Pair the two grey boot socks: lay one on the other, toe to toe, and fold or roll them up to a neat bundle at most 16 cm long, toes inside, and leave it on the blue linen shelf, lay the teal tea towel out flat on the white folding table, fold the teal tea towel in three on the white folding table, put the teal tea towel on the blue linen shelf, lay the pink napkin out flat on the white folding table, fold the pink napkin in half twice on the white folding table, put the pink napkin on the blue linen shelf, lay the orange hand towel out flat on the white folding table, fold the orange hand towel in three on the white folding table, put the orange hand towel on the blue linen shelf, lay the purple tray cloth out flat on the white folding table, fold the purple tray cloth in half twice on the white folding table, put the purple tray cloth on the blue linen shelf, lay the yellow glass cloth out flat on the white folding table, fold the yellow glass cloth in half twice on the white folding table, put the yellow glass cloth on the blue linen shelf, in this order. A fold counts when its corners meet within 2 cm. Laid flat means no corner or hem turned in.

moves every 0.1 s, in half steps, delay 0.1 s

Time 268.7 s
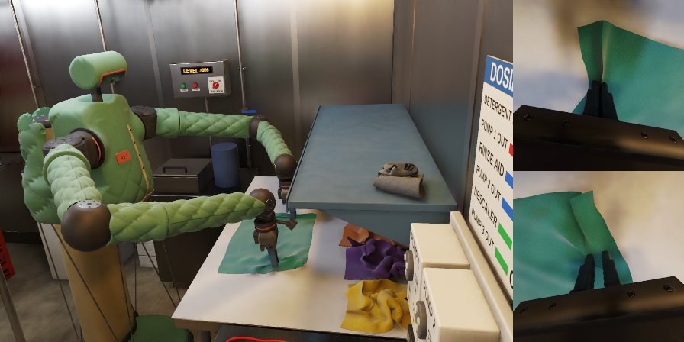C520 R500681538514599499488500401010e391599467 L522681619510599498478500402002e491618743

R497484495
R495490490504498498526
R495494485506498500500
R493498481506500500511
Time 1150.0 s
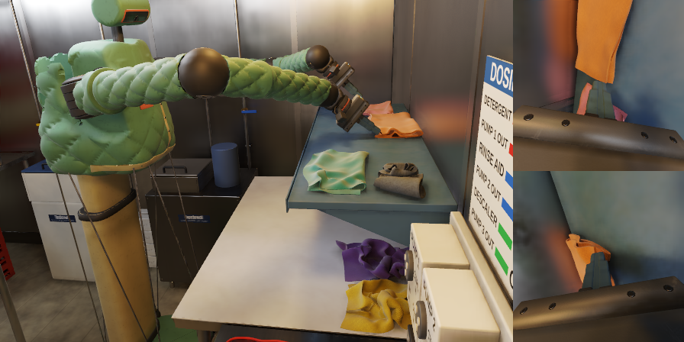C520 R592590580578562489439578509000e462522499 L591572639569570482432571518000e511554766

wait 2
R496488499
R496480499
R494476498500500503500
R491474498500500503514
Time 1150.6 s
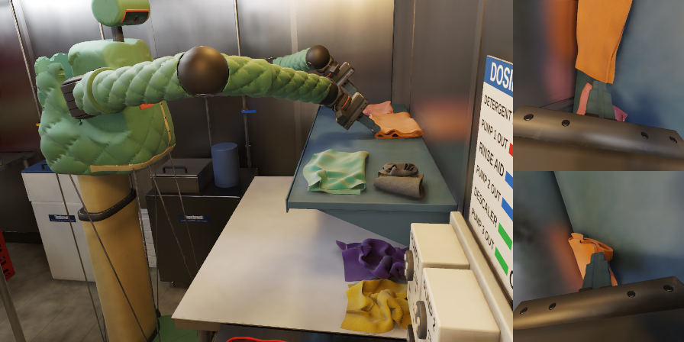C520 R592588580577562489438578509000e461521499 L591572639569570482432571518000e511554766

R486474498500500503506e505488510
R481476497500500503509
R475478492502502504500
R471478488500502506503
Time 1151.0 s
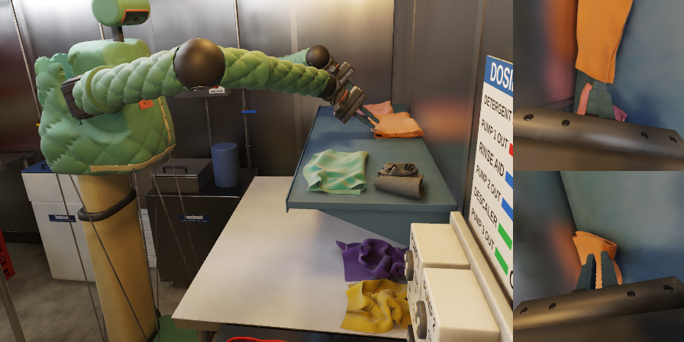C520 R590583579576564489437577509006e460517499 L591572639569570482432571518000e511554766

R468480486
R469482487500500503500
R472488489502500504500
R480490493
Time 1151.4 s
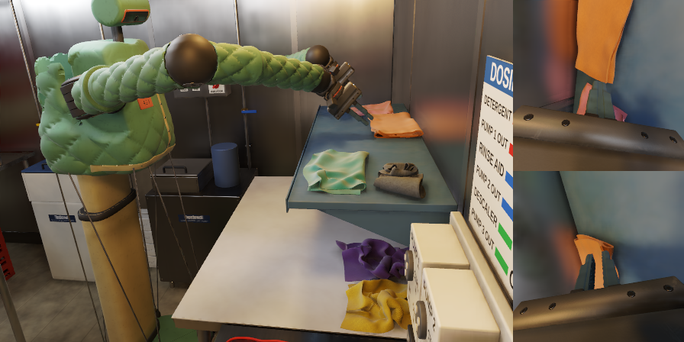C520 R583580577574566489434575510013e456514495 L591572639569570482432571518000e511554766

R490496494
R495498496500500500505
hold
R496496499
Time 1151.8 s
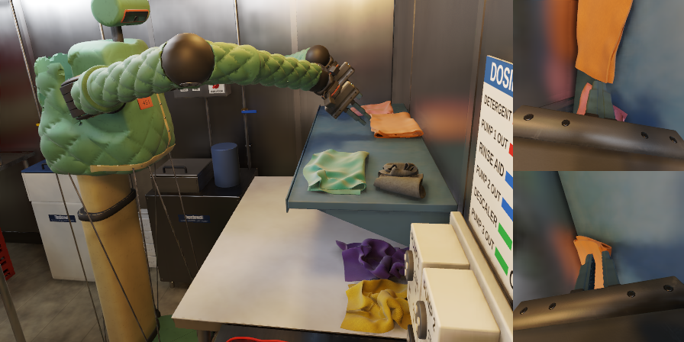C520 R582579576573567489434574510013e455514494 L591572639569570482432571518000e511554766

hold
R496496499500500500497
hold
hold
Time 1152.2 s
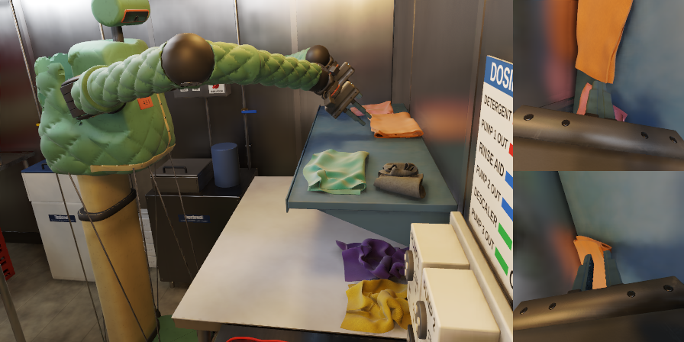C520 R582579576573567489434574510016e455514494 L591572639569570482432571518000e511554766

hold
R488492492 L492494501
R478484486500502500494 L486490501
R464472477 L479484503
R455464472500504503500e477484483 L474478506
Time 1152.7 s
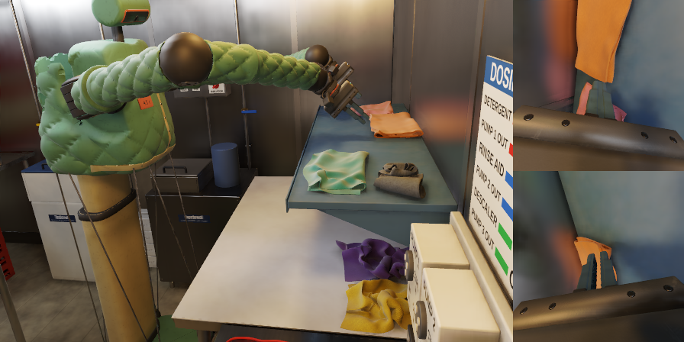C520 R580578575573567488434574510008e453513492 L590572639569570482432571518000e511554767

R450464463 L467474508
R451468458500504503492 L464474509
R456472460502506504500 L464474509
R463476463 L462474507e498490506
